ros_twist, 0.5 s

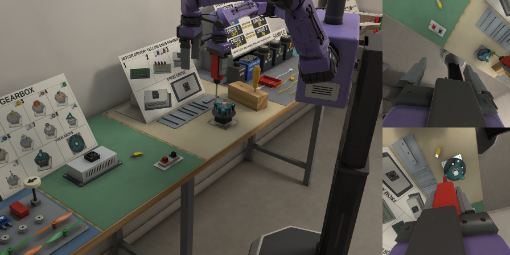R 466 -61 228, 0 0 -100, -86 52 0, 46. L 479 251 374, 0 0 -100, 0 -100 0, 94. Base. Camera 31 1603 895, 27 -83 -48, -95 -32 2

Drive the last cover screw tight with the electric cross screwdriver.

right_twist: {linear: {x: -0.045, y: -0.009, z: 0.051}, angular: {x: 0.00, y: 0.00, z: 0.00}}
right_gripper: {position: 0.036}
left_twist: {linear: {x: 0.000, y: 0.000, z: 0.000}, angular: {x: 0.00, y: 0.00, z: 0.00}}
left_gripper: {position: 0.094}
cmd_vel: {linear: {x: 0.000, y: 0.000}, angular: {z: 0.000}}
